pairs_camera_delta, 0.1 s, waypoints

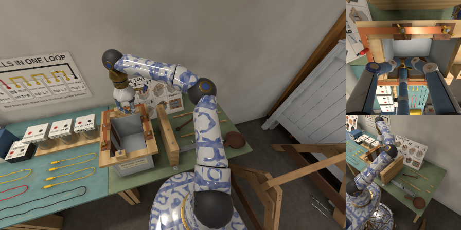R -205 -21 677, 1 67 74, -24 72 -65, 11, tips 0 -14 147, 10 5 146, -12 7 147. Base. Camera 774, 0 -67 -74

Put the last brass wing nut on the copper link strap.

position x=-89 y=+23 z=-15 rotation rx=+0.3 ry=-20.4 rz=-22.3 grip=-10 thumb thumb_x=-1 thumb_y=+13 thumb_z=-7 index index_x=-13 index_y=-7 index_z=-8 middle middle_x=+18 middle_y=-13 middle_z=-12 | base forward=+0 left=+0 turn_left=+0.0
